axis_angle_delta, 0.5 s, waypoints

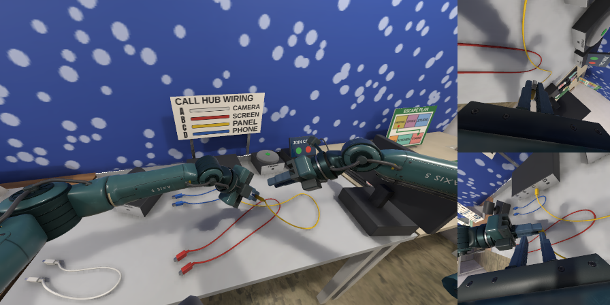R 418 -222 190, 44 60 -67, 21 -80 -57, 24. L 446 -172 117, 14 -68 -72, 49 -58 65, 11. Base. Camera 117 -18 505, 83 -17 -53, -20 -98 0

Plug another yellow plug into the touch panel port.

right position: 1.6 2.2 -2.5; rotation: 0.17 -0.69 -0.71 0.1
left position: 2.8 1.3 1.5; rotation: -0.41 -0.50 -0.76 18.9; gripper: 0.0
